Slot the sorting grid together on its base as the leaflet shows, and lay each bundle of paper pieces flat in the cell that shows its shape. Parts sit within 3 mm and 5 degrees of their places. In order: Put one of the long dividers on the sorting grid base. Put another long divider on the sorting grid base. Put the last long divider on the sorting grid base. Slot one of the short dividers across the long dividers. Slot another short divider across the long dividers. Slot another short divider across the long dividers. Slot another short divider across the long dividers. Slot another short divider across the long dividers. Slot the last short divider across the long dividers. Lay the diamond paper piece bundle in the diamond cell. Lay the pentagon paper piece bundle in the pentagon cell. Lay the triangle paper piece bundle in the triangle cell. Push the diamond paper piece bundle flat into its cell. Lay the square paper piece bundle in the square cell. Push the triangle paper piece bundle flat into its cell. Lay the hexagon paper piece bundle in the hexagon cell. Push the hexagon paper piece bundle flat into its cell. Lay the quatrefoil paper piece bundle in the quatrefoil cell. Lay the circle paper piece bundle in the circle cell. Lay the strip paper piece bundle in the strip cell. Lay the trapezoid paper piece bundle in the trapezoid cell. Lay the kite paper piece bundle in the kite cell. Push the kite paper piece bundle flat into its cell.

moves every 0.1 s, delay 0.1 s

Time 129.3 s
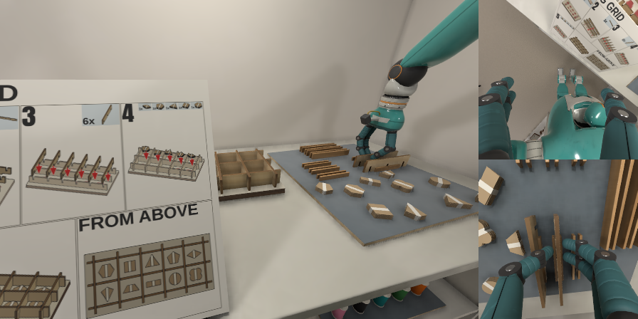C525 R605556375498600507474492596013t500484646i512514647m488515646e606448314 L431454239500600500569500572126t500575645i512426647m488426647e398431182 E454525

R499502500
R500501500
hold
hold
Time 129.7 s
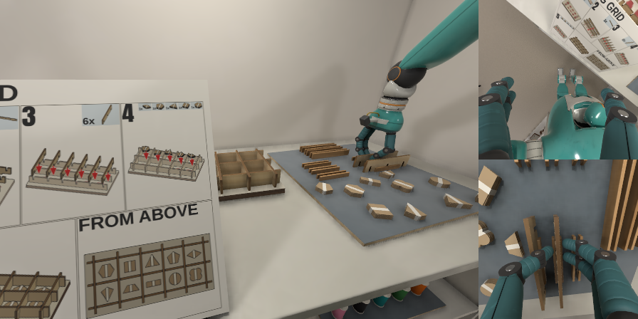C525 R604556375498600507474493596013t500484646i512514647m488515646e606448315 L431454239500600500569500572126t500575645i512426647m488426647e398431182 E454525

Rt500505500i500496500m500497500
Ri500495500m500496500
Rt500505500i500495500m500496500
Rt500505500i500495500m500496500
Rt500501500i500499500m500496500
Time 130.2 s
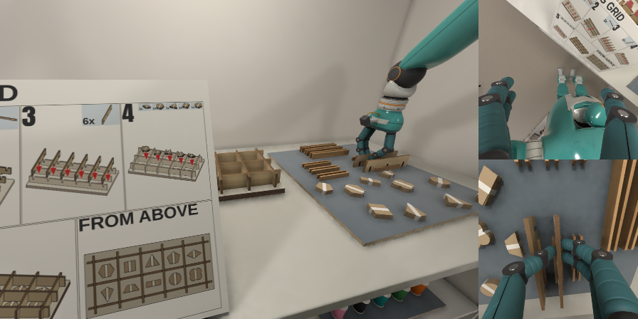C525 R604556375498600507474493596005t500489646i512510647m488511646e606448315 L431454239500600500569500572126t500575645i512426647m488426647e398431182 E454525

R500501500m500495500
Rt500507497i500495498m500497499
Rt500516492i500488495m500491496
Rt500524487i500482492m500485492
